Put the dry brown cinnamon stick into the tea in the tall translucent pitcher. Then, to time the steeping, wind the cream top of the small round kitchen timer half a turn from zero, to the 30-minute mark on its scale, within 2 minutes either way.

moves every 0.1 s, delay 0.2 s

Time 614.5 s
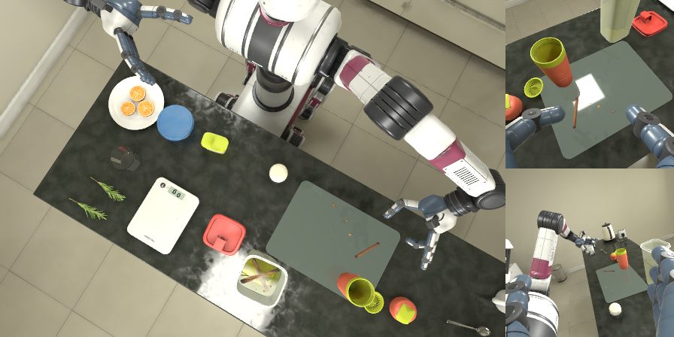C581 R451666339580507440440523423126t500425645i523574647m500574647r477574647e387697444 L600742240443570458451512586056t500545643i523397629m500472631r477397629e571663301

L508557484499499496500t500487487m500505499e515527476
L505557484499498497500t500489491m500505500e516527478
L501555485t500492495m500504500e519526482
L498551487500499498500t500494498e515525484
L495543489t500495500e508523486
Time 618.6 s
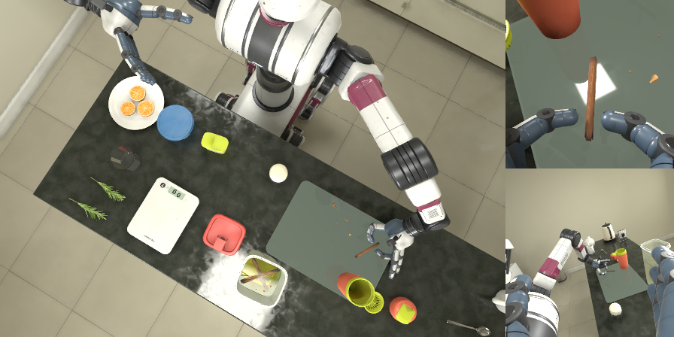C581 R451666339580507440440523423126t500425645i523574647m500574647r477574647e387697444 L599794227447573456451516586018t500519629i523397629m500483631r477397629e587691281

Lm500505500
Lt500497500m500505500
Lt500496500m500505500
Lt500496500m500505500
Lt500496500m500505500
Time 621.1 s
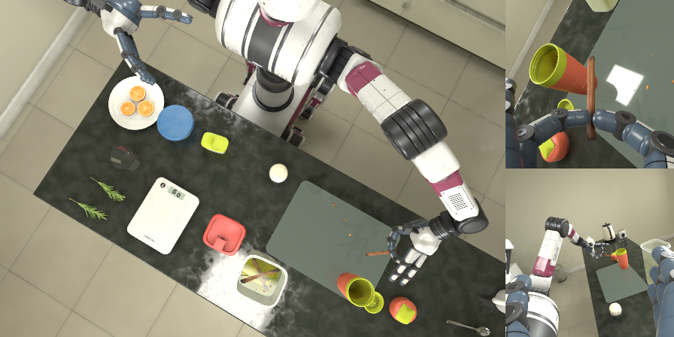C581 R451666339580507440440523423126t500425645i523574647m500574647r477574647e387697444 L597745227441567456513562577001t500512630i523417643m500493631r477417643e580666298

L494466498483521490500i500504502r500504502e491495504
L489467497482522490500e493493507
L485469497482522491500e489495504
L479471497483521491500e483496502
L472473495483521490500e483494505
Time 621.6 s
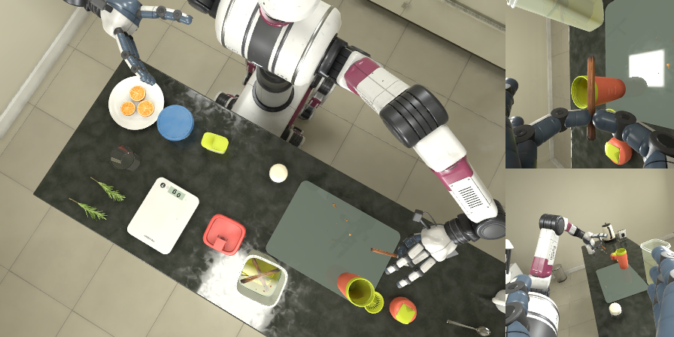C581 R451666339580507440440523423126t500425645i523574647m500574647r477574647e387697444 L592727226436565459551576540001t500512630i523421645m500493631r477421645e576663302

L466475494482522490500e484493509
L461476494482522491500e483493509
L454478493483521491500e479493509
L447480492483521490500e475494508
L442484491483521491500e473497507
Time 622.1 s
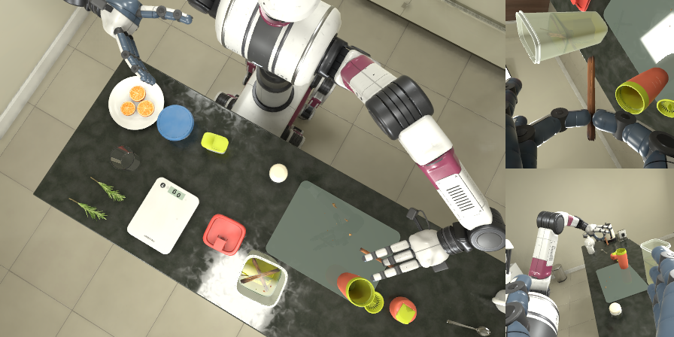C581 R451666339580507440440523423126t500425645i523574647m500574647r477574647e387697444 L572713223432565465571569490001t500512630i523421645m500493631r477421645e565659306

L440486491484519491500e473499506
L440489491485518492500e471502505
L439490491486517493500e471504503
L438493490487516493500e472506501
L438494490487515493500e473508501
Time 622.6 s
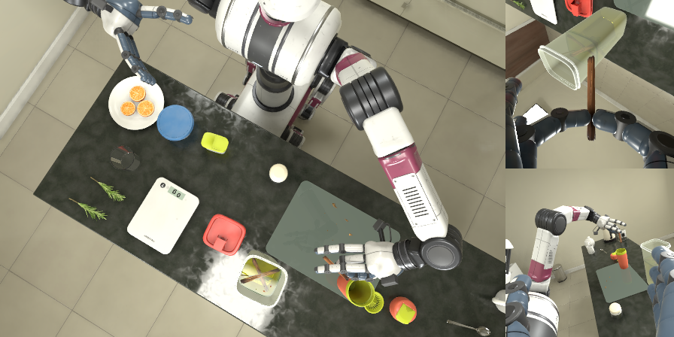C581 R451666339580507440440523423126t500425645i523574647m500574647r477574647e387697444 L540706218432567470570548447001t500512630i523421645m500493631r477421645e550659308

L438496491488514494500
L440497491489513495500
L447498492490511496500
L455499493492509496500
L463499495494507497500
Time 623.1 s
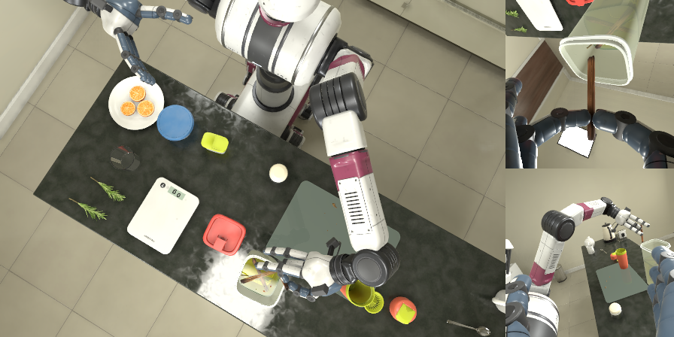C581 R451666339580507440440523423126t500425645i523574647m500574647r477574647e387697444 L510704213433569473558528424001t500512630i523421645m500493631r477421645e538665307

L472500496496505498500
L486499498
hold
L501500500499500501500
hold
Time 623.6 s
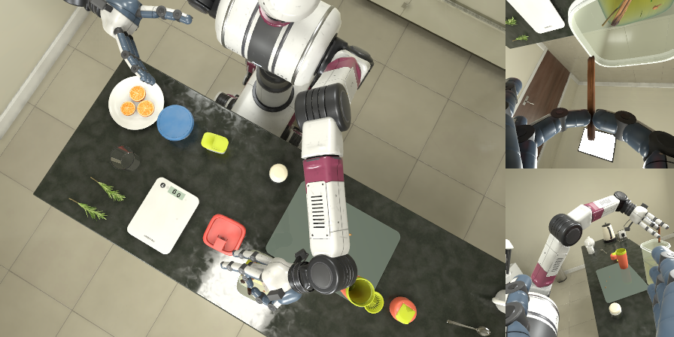C581 R451666339580507440440523423126t500425645i523574647m500574647r477574647e387697444 L496704211433570475552519417001t500512630i523421645m500493631r477421645e534668305

hold
L500510500
L500520500
L500529500
L500533500e492506498
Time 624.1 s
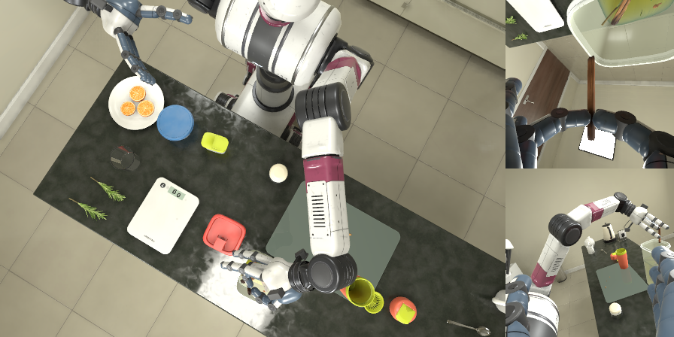C581 R451666339580507440440523423126t500425645i523574647m500574647r477574647e387697444 L496708211433569474552519416001t500512630i523421645m500493631r477421645e533668306

L500532500
L500528500
L500523500
L500516500
L500508500
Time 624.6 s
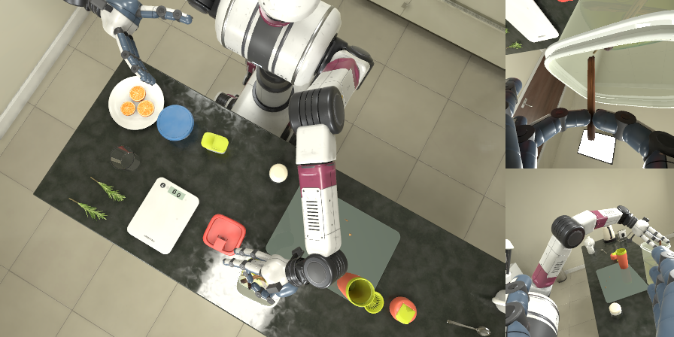C581 R451666339580507440440523423126t500425645i523574647m500574647r477574647e387697444 L496723211433569474551519416001t500512630i523421645m500493631r477421645e531671305

hold
hold
Lt500495497i500501500m500506497r500501500
Lt500498499m500502499
Lt500501500i500499500m500499500r500499500
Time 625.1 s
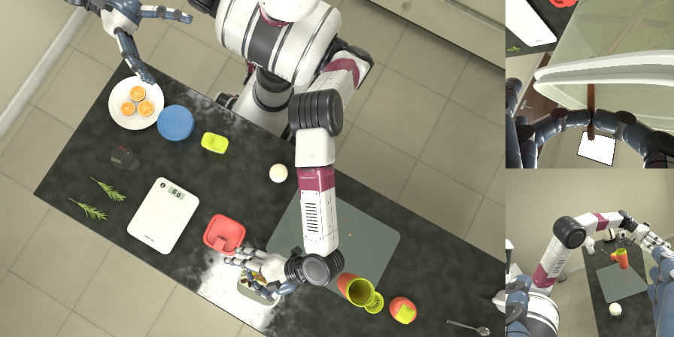C581 R451666339580507440440523423126t500425645i523574647m500574647r477574647e387697444 L496726211433569474552519416001t500512630i523422645m500493631r477422645e531671304

Lt500503500i500499500m500498500r500499500
Lt500504500m500496500
Lt500508500i500493496m500490500r500493496
Lt500512500i500487492m500485500r500487492
Lt500509499i500483489r500483489
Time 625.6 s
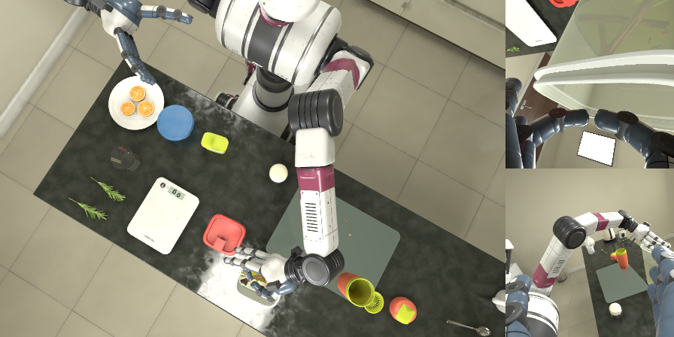C581 R451666339580507440440523423126t500425645i523574647m500574647r477574647e387697444 L496726211433569474552519416012t500517630i523418644m500487631r477418644e531671304

Li500487491r500487491
Li500489492r500489492
Li500492494r500492494
hold
hold
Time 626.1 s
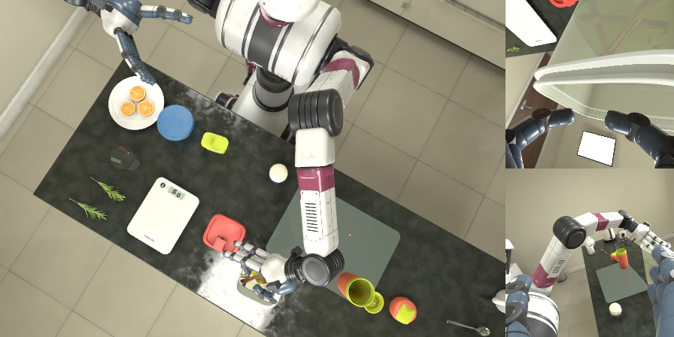C581 R451666339580507440440523423126t500425645i523574647m500574647r477574647e387697444 L496726211433569474552519416030t500524629i523400632m500477631r477400632e531671304

Li500499499r500499499
hold
hold
L501498500
L502487501
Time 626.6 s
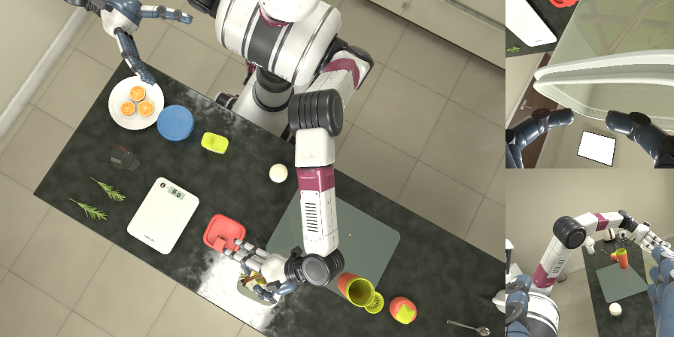C581 R451666339580507440440523423126t500425645i523574647m500574647r477574647e387697444 L496726211433569474552519416030t500525629i523398629m500477631r477398629e531671304

L504474501
L510463502e506492504
L518460503
L528462504
L537467505
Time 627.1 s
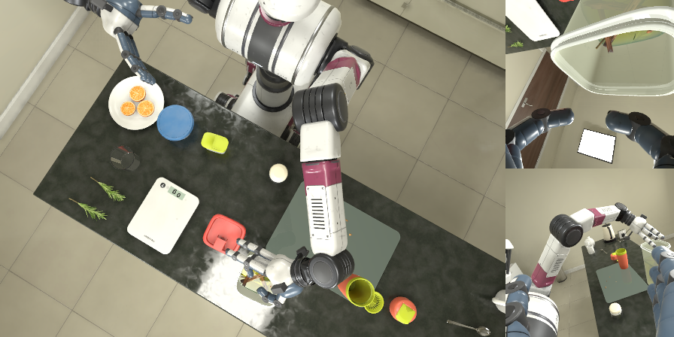C581 R451666339580507440440523423126t500425645i523574647m500574647r477574647e387697444 L500711212433569474552519416030t500525629i523397629m500477631r477397629e534667306

L539475506
L537483507e517491503
L531490506
L524494504
L514496502
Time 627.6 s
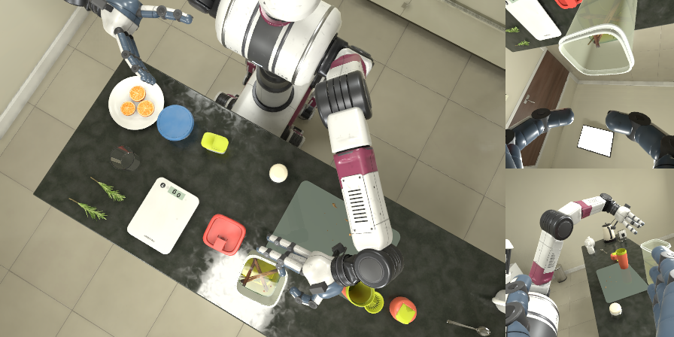C581 R451666339580507440440523423126t500425645i523574647m500574647r477574647e387697444 L519699215433569474552519416030t500525629i523397629m500477631r477397629e544661309

hold
hold
L499501499
hold
hold
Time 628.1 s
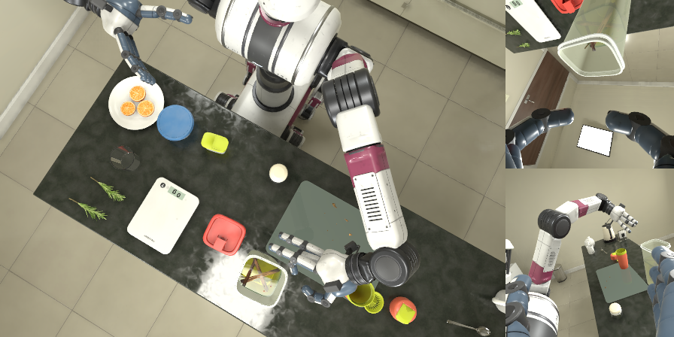C581 R451666339580507440440523423126t500425645i523574647m500574647r477574647e387697444 L523698216433569474552519416030t500525629i523397629m500477631r477397629e546660309

Ri500502499r500502499
Ri500510496r500510496
Ri500517491r500517491
Ri500516491r500516491
Ri500516490r500516490
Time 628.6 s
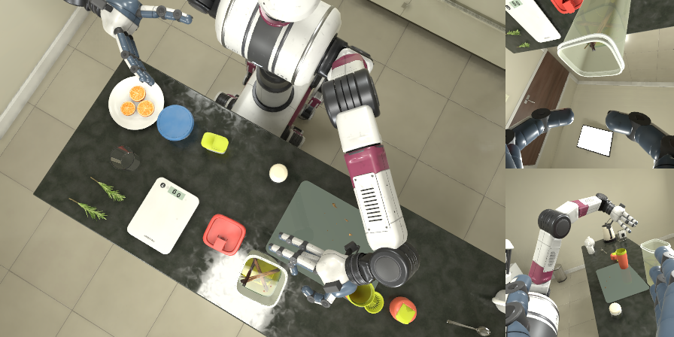C581 R451666339580507440440523423126t500425645i523585642m500574647r477585642e387697444 L523699216433569474552519416030t500525629i523397629m500477631r477397629e546660309

Ri500515489r500515489
Ri500510492r500510492
Ri500506495r500506495
hold
R506506496501499502500t500509500m500492500
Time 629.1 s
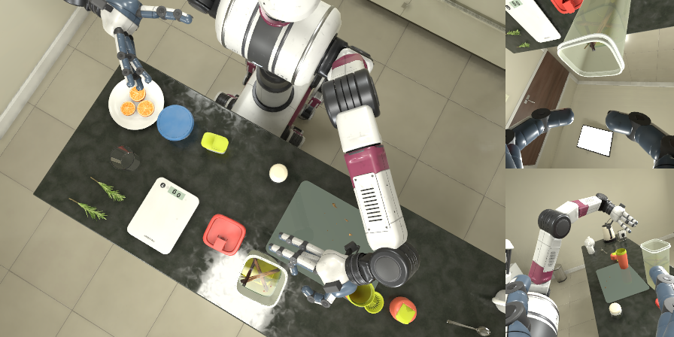C581 R451666339580507440440523423126t500424645i523601630m500574647r477601630e387697444 L523699216433569474552519416030t500525629i523397629m500477631r477397629e546660309

R516517489502496507500t500512500m500488500e498492484
R526527482503494511500t500511500m500489500e496490471
R532535476504492514500t500509499m500490499e497486462
R536540474504491516500t500508499m500496499e502478458
R538541473503490516500m500496500
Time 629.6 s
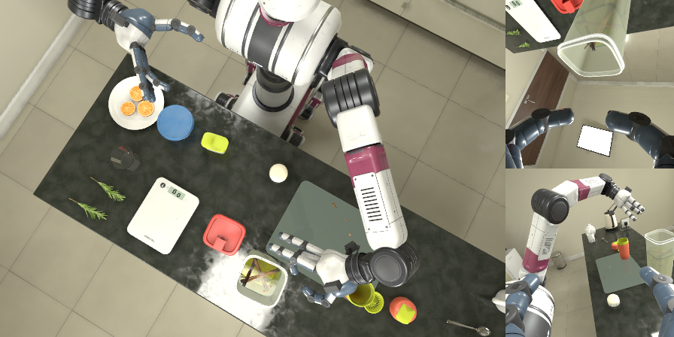C581 R461677332582521448444518419106t500437645i523603629m500560647r477603629e386692433 L523699216433569474552519416030t500525629i523397629m500477631r477397629e546660309

R538542473503490516500t500499501m500495501
R537543473503490516500t500507502i500497502m500479501r500497502
R536543472503490515500t500502500i500500499m500499500r500500499
R536544472503489515500t500507500i500499501m500491500r500499501
R535544472502489514500t500500499i500502498m500510499r500502498
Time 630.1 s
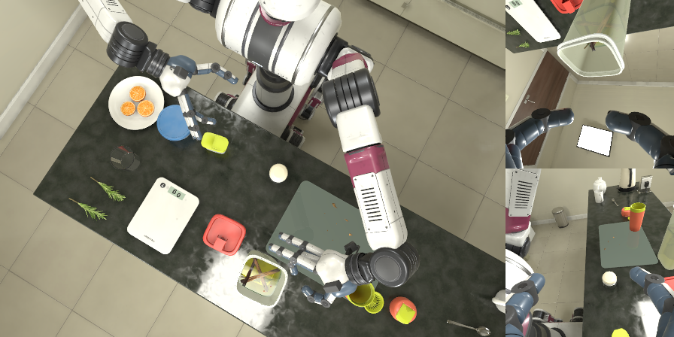C581 R483703316580551468459507409087t500444646i523601630m500548648r477601630e394678406 L523699216433569474552519417030t500525629i523397629m500477631r477397629e546660309

R533545471501488513500
R530547471500487512500t500498499
R528548470499486510500
R524550470498484508500m500501500
R518552470496482505500
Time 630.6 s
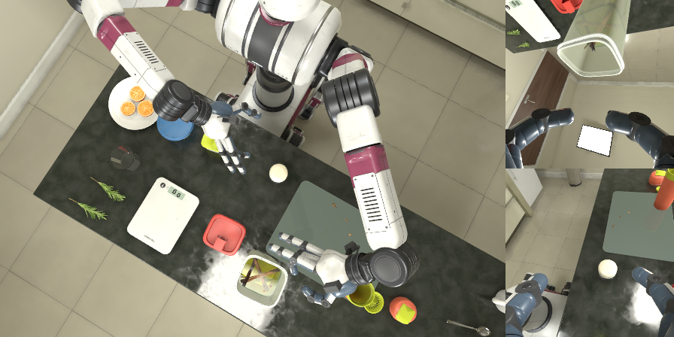C581 R500729301572568489483501401095t500443645i523602629m500555647r477602629e409676374 L523699216433569474552519417030t500525629i523397629m500477631r477397629e546660309

R515555472496481502500
R515557476496483501500
R516556481496486500500
R517553487497490500500e516540472
R516547493498494500500
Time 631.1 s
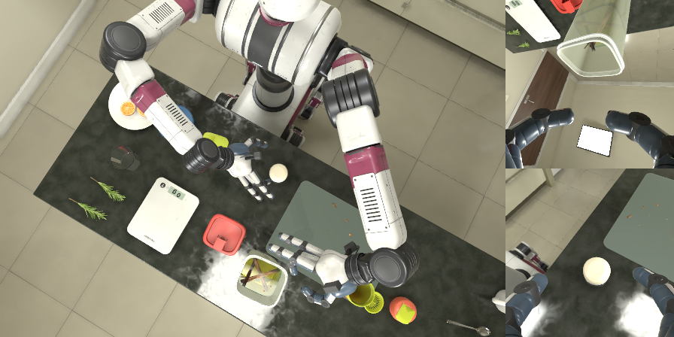C581 R509759289571570507515495401095t500443645i523602629m500556647r477602629e421697349 L523699216433569474552519416030t500525629i523397629m500477631r477397629e546660309

R513538497498497500500
R509525500
hold
hold
hold
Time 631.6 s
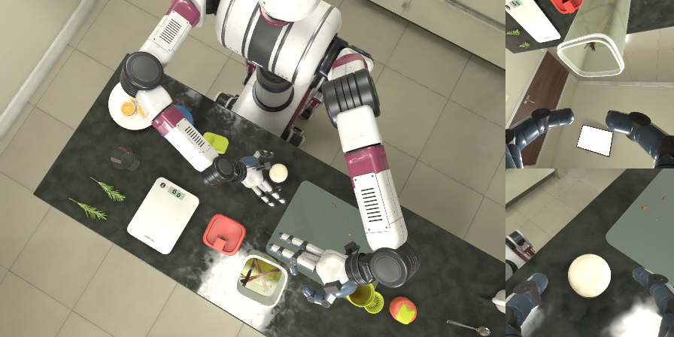C581 R515773288571570509520493402095t500443645i523602629m500556647r477602629e426708342 L523698216433569474552519416030t500525629i523397629m500477631r477397629e546660309

R500500500
R501502500t500505500m500496500
R504508501t500512500m500489500
R507515502t500512500m500489500
R507519502m500489500
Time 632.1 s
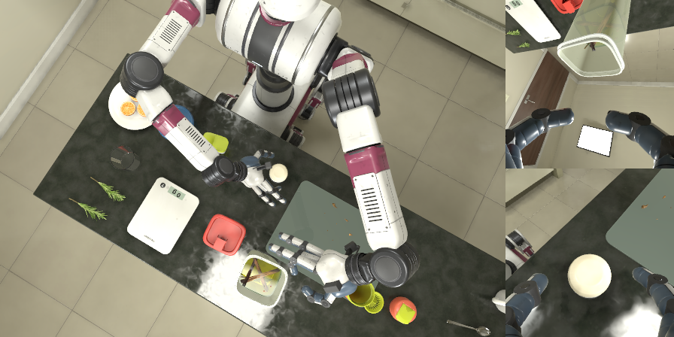C581 R516775288571570509519493402083t500449645i523602629m500550647r477602629e426709342 L523699216433569474552519416030t500525629i523397629m500477631r477397629e546660309

R505520501t500505500m500488500
R502517501t500504500m500488500
R501513501t500505500m500488500
R500507500t500507500m500500499
R500503500t500511500m500503500
